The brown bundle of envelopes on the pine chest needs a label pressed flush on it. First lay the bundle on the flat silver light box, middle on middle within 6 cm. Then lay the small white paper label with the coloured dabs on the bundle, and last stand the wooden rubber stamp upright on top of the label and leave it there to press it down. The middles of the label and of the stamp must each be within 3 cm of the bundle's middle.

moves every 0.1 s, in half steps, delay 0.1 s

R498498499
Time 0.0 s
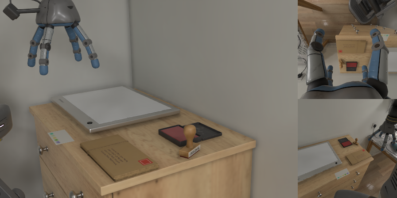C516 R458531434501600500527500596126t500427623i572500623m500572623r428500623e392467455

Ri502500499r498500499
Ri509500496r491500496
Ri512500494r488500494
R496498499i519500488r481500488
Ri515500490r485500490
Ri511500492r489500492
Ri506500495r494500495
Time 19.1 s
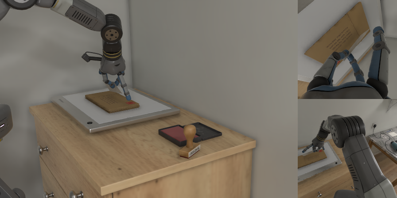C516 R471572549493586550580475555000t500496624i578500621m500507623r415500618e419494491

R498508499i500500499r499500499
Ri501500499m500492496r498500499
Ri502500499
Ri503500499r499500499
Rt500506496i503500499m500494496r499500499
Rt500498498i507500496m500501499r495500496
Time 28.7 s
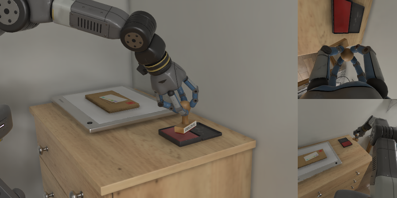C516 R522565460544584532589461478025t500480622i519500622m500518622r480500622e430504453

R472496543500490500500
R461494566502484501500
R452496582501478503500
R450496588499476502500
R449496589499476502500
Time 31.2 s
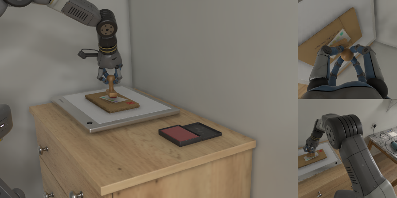C516 R468568556496586551571467562025t500480622i519500622m500518622r480500622e416492494

R499502497504500500500m500488495
R500506496
R498508495504498500500
R497508497507498499500t500508497i490500496m500491496r510500496
Rt500503499i497500499m500497499r504500499
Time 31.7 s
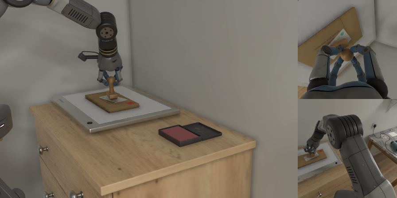C516 R468569556496584553571465561025t500480622i519500622m500518622r480500622e417492493

Rt500499500i501500500m500501500r499500500
Rt500497500i503500500m500503500r497500500
Rt500495500i505500500m500505500r495500500
Rt500490500i510500500m500511500r490500500
Rt500493500
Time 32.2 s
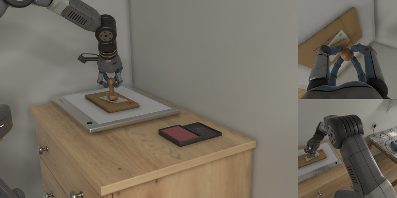C516 R468570556496583555571463561031t500477623i522500622m500521622r478500622e417492493

R496498499r494500500
Rr498500501
Ri501500501
Rm500500501
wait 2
R499480487t500493501i506500500m500506500r494500500
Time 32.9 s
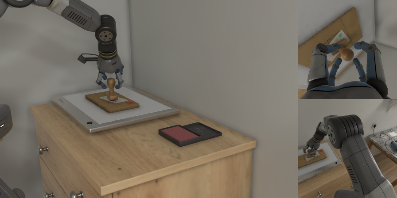C516 R468570556496583555571463560048t500470623i531500623m500531623r469500623e417492493

R499460476
R499452471
R497450471t500496500i505500500m500504500r495500500
R489440468500502500500t500490500i511500500m500511500r489500500
R482428465499506502500
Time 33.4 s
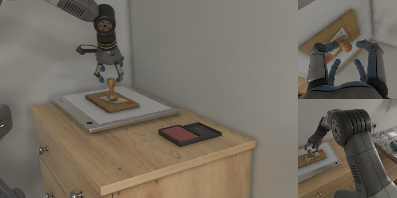C516 R469561551496583555571463560061t500463624i537500623m500537623r464500623e414487489

R477422465500508500500
R479424466500506500500
R483440472500504500500
R488458482500504500500
R491478490
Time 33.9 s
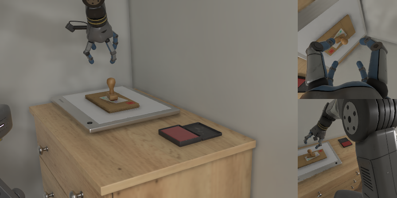C516 R464542542500583555574463556079t500454624i546500624m500546623r454500623e405475481

hold
R498498499
hold
hold
hold
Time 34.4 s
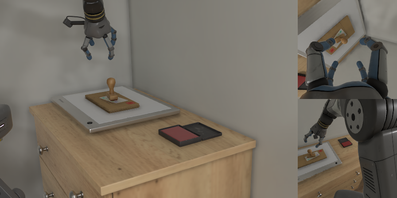C516 R464540541500583555575463556079t500454624i546500623m500547623r454500623e403474480

hold
hold
hold
hold
hold
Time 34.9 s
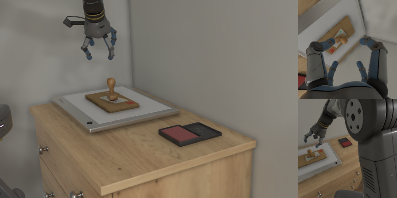C516 R464540541500583555575463556079t500454624i546500623m500547623r454500623e403474480

hold
hold
hold
hold
hold
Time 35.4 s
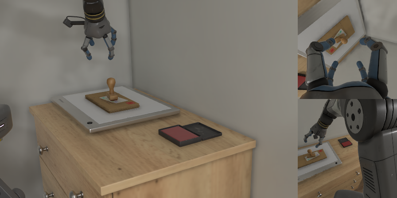C516 R464540541500583555575463556079t500454624i546500623m500547623r454500623e403474480

done
